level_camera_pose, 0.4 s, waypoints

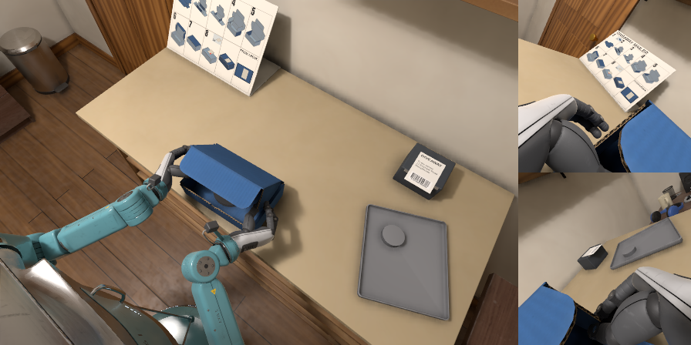R 19 731 309, 19 26 95, 96 16 -24, 0, tips 17 36 125, 21 49 125, 6 51 125. L -155 732 447, 89 28 35, 40 -17 -90, 65, tips 15 -7 125, 21 -87 125, 4 -87 125. Base. Camera 833, 1 87 49, 100 -1 0
R505683327519526595596516476000t500500500i500500500m500500500 L461683362589528535540483410065t500500500i500500500m500500500 B500500500

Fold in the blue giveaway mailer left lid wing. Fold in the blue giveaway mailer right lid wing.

R505684327518526595596517477000t504519493i498489495m499491496 L449680365596529500505484401065
